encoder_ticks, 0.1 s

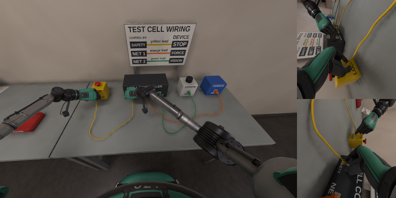R joints 45 6 -51 70 41 -41 -65, 605 89 58, 67 0 -74, -1 100 -1, 1, tips 15 36 124, 15 61 126, 6 44 64, -10 42 57, -22 41 52. L joints 43 54 -48 69 116 -44 -125, 604 333 57, 67 0 -74, -1 100 0, 3, tips 15 -33 124, 16 -58 126, 6 -45 64, -10 -43 57, -21 -42 52. Torso joints 289. Base. Head -2 43. Camera 117 -3 563, 67 -3 -74, -4 -100 0
2557,2116,1473,2839,2510,1586,1304,1,15,36,124,15,61,126,6,44,64,-10,42,57,-22,41,52,2535,2667,1505,2833,3364,1545,630,3,15,-33,124,16,-58,126,6,-45,64,-10,-43,57,-21,-42,52,289,0,0,2048,2022,2537

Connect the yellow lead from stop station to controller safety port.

2564,2105,1474,2817,2506,1596,1303,0,15,44,122,16,53,124,6,44,65,-10,42,56,-21,41,52,2550,2651,1502,2812,3355,1537,632,0,16,-41,122,17,-50,124,6,-45,65,-10,-43,56,-21,-42,52,289,0,0,2048,2022,2537
